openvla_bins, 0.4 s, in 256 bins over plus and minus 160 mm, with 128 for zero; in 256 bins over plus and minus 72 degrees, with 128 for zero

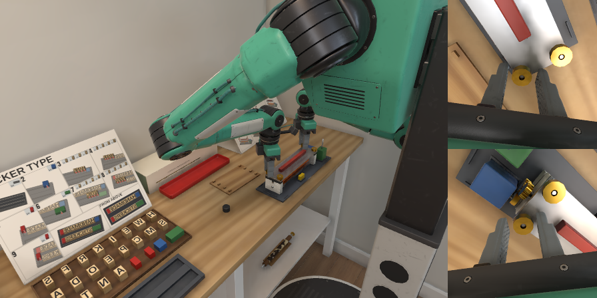R 328 -20 1240, 5 87 49, 13 48 -87, 33. L 162 78 1080, 5 87 49, 13 48 -87, 33. Base. Camera 694, -5 -87 -49

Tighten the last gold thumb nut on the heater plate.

128 128 128 124 54 86 76 128 128 129 123 55 87 77 128 128 128
